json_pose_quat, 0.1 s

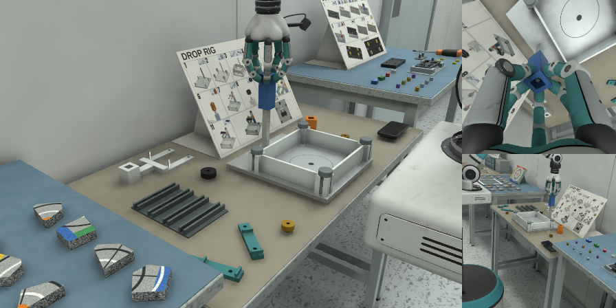R 585 -201 220, 0 -3 -100, 0 100 -3, 29, tips 0 -25 147, 22 -7 146, 12 18 147, -12 17 147, -20 -7 146. Base. Camera 36 642 471, 56 -71 -42, -79 -62 0
{"arm": {"position": [0.585, -0.201, 0.220], "rotation": [0.000, 0.002, -1.000, 0.014], "gripper": 0.029, "thumb": [0.000, -0.025, 0.147], "index": [0.022, -0.007, 0.146], "middle": [0.012, 0.018, 0.147], "ring": [-0.012, 0.017, 0.147], "little": [-0.020, -0.007, 0.146]}, "base": [0.000, 0.000, 0.000]}

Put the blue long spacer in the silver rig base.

{"arm": {"position": [0.586, -0.201, 0.196], "rotation": [-0.001, 0.002, -1.000, 0.014], "gripper": 0.014, "thumb": [0.000, -0.005, 0.136], "index": [-0.001, -0.002, 0.132], "middle": [0.010, -0.001, 0.139], "ring": [-0.011, -0.001, 0.139], "little": [0.002, -0.003, 0.133]}}
